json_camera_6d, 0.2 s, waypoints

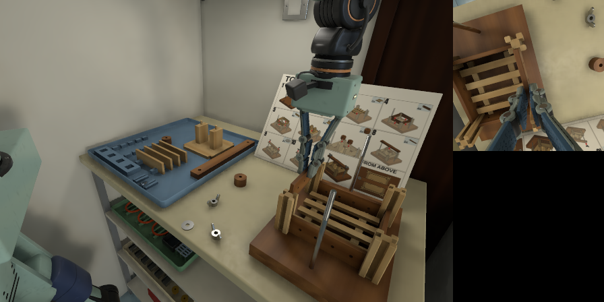R 169 31 463, -2 88 47, -77 -31 56, 7. Base. Camera 382, 2 -89 -46
{"arm": {"position": [0.169, 0.031, 0.463], "rotation": [-0.640, 0.345, -0.686, -0.768, -0.314, 0.558], "gripper": 0.007}, "base": [0.000, 0.000, 0.000]}

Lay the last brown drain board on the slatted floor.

{"arm": {"position": [0.169, 0.060, 0.477], "rotation": [-0.640, 0.347, -0.686, -0.768, -0.313, 0.559], "gripper": 0.000}, "base": [0.000, 0.000, 0.000]}
